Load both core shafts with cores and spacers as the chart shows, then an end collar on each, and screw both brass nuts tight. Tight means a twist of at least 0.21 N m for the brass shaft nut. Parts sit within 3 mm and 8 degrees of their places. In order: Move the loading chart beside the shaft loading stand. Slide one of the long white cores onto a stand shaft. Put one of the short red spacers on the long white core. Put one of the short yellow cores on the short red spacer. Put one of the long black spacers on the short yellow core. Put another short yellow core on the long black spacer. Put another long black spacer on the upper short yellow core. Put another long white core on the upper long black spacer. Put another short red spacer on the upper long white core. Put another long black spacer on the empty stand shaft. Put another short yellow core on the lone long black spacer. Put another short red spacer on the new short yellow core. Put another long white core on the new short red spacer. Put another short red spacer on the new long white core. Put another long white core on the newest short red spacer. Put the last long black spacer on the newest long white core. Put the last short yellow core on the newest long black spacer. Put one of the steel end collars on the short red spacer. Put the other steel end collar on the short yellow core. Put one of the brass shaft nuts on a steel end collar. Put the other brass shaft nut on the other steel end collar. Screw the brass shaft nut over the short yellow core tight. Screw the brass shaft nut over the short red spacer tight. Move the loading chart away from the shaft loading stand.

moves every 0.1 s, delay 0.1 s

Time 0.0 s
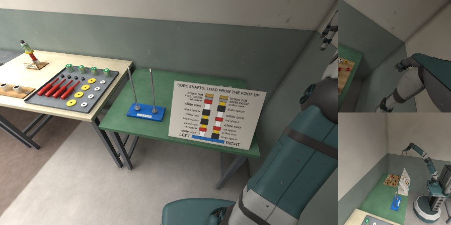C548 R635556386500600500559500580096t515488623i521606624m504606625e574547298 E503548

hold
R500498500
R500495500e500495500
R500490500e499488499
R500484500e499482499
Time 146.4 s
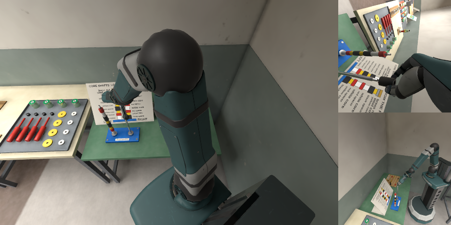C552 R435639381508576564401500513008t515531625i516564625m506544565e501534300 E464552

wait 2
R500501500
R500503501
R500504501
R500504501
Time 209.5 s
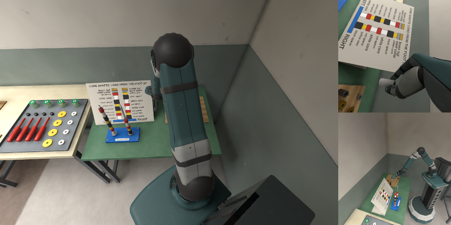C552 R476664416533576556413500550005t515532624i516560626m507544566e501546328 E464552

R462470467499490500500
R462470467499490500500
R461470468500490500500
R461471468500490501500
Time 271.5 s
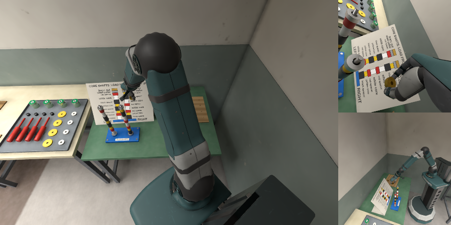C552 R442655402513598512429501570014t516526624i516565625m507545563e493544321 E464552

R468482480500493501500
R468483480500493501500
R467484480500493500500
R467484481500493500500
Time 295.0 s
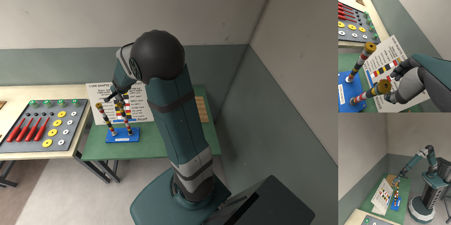C552 R433649385500600500439500579039t509517624i521571625m504571625e494539312 E464552

R483500493500497500500t509507500
R485500493501497501500t509512500
R498500483t506513499
R512500474500499500500t502508499
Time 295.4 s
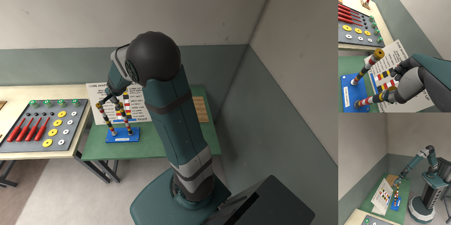C552 R428649382500600500436500577035t517522625i521572625m504572626e494539310 E464552

R518499483500501500500t498500500
R517500500500503500500t497497500
R516501512499504499500t497496500
R520501514499505499500m499493498
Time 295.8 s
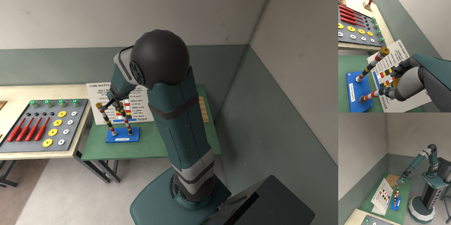C552 R435649377500600500437499578036t517524624i521572625m505578627e498537307 E464552

R523500511500505500500m499491498
R521501510500505500500i499495499m500492498
R503501517i499490499m500498499
R483501523500499499500i500490499m500502500
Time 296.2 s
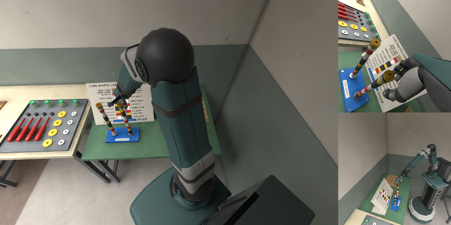C552 R441649382500600500442500582035t516522624i521575626m504569625e498537309 E464552

R478501514500497499500i500497500m500503501
R484501498500497500500i500501500
R488499490500497501500
R486500490500497501500t506505500i500502500
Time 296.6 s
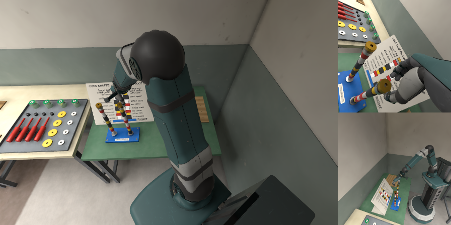C552 R433649385501600500439501579038t510518624i521570625m504572625e494539312 E464552

R483500493500497500500t507507500
R485499493500497500500t508511500
R498500483500498501500t505513499
R512500474500499501500t502510499
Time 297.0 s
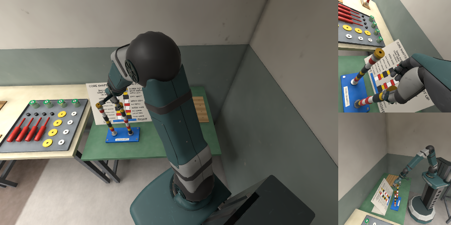C552 R429649382501600500436501576035t517521625i521572625m504572625e494539310 E464552

R518500484500501500500t499500500
R516500501500503500500t497496500
R516502512500504500500
R520501513500505500500m499493498
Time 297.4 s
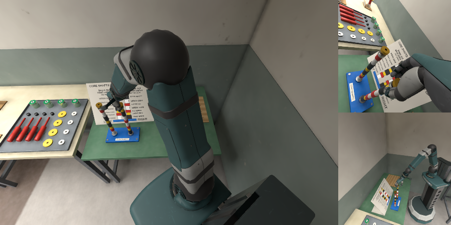C552 R435649378500600500437500578036t516524624i521572625m505578627e498537307 E464552

R523500511499505500500m500491498
R520501510499505499500m500493498
R503501517i499490499m500499500
R483500522500499500500i499490499
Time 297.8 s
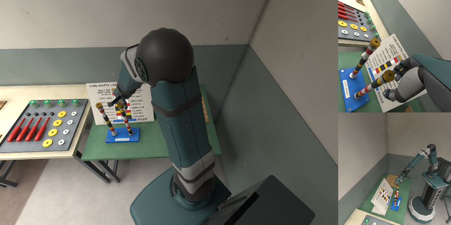C552 R441650382500600500442500582035t515522624i521575626m504569624e498538309 E464552

R478500513500497500500i500497500m500502501
R484500498500497500500i500501500
R488499491501497500500m500501500
R486500491500497500500t506505500i500502500
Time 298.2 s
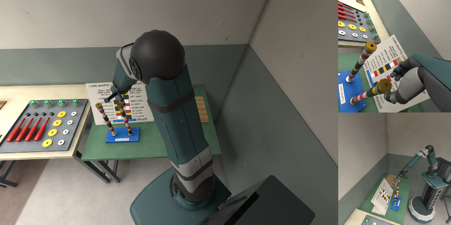C552 R433649385500600500439501580038t510518624i521570625m504571625e494539312 E464552

R482500493500497500500t508507500
R484500493500497501500t509511500
R497500483t506513499
R512500474500498500500t502508499
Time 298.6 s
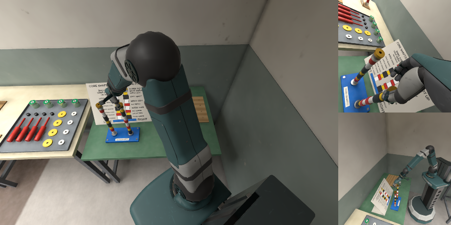C552 R428650382500600500436500577035t517522625i521571625m504571625e494539310 E464552

R518499484501500500500t498500500
R517500501500503500500t497497500
R516501512499505500500
R520501513499505500500t498498500m499494499
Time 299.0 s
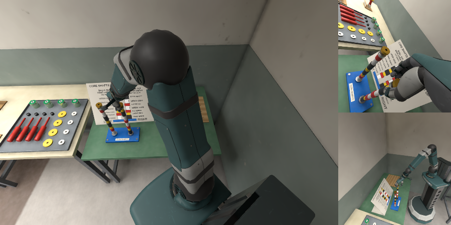C552 R435649378500600500437500578036t516524624i521571625m505577626e497537307 E464552

R523500510500505500500m500492498
R523500508500505500500i499495500m500493499
R517501505t500499500i499490499m500498500
Ri500490499m500501500
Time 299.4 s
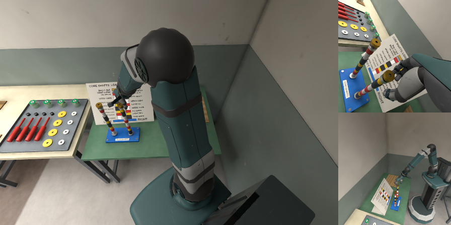C552 R442649381500600500442500582035t515523624i521576626m504569625e499537307 E464552

Ri500493499m500502500
hold
R498499502
R486500512i500499500
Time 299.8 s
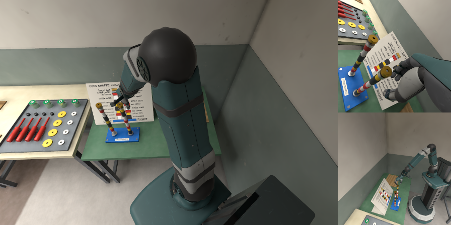C552 R443650382500600500443500582033t515522624i521568625m504571625e499537308 E464552

R474500520499498500500i500501500
R475501512500497500500i500503500
R484500497500497500500i500503500
R488499489501497500500i500503500
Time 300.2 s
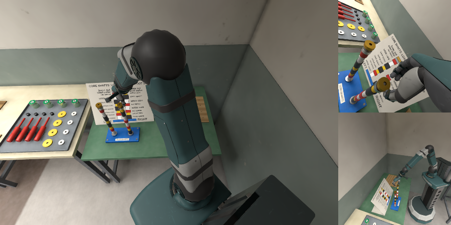C552 R435650386500600500440501580037t511518624i521569625m504571625e495539311 E464552

R486500490500497500500t506505500
R483500493500497500500t508508500
R484500493500497501500t508511500
R498500483501497501500t505512499
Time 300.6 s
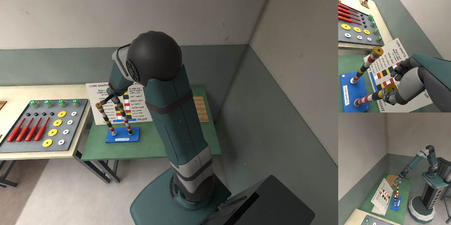C552 R429649383501600499436501577040t516517625i521572625m504571625e493540311 E464552

R513500474t501506499
R518499483500501500500t498499500
R516500501499503500500t497497500
R516502512499505499500
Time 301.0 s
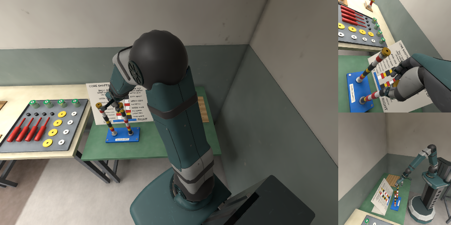C552 R433649376500600500436499577034t517525624i521572625m505576626e496537307 E464552

R520501514499505500500m499493499
R523500511500505500500m499492499
R521500510500505500500i499495500m500492499
R503501517i499491500m500498500
